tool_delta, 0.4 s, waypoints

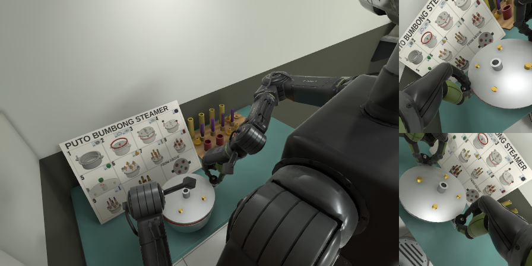R 19 547 448, 1 100 0, -86 1 50, 10, tips 22 28 124, 16 61 124, 7 45 63, -10 43 56, -22 42 51. L -160 547 337, -1 100 0, 42 1 -91, 12, tips 14 -32 124, 23 -56 124, 6 -64 126, -10 -43 56, -21 -42 51. Base. Camera 1470, -4 62 78, 100 6 0

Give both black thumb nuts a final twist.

R496509500499500496490t497523492i502485495m500499500r500500500l500500500 L500500500500500496488t495484494i499504498m500513494r500501501l500500500 B500501500
